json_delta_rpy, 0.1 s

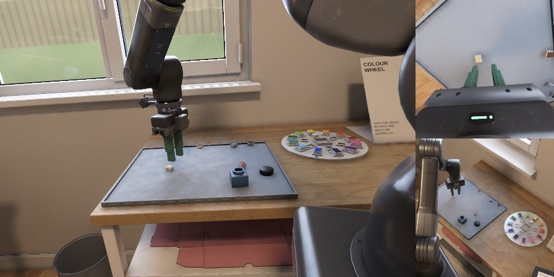R 438 427 55, 0 -1 -100, 98 -19 1, 30. Base. Camera -145 159 312, 91 27 -32, 26 -96 -7

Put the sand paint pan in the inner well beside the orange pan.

{"arm": {"position": {"x": -3.3, "y": 4.1, "z": -3.3}, "rotation": {"roll": -0.1, "pitch": 0.0, "yaw": 0.5}}}
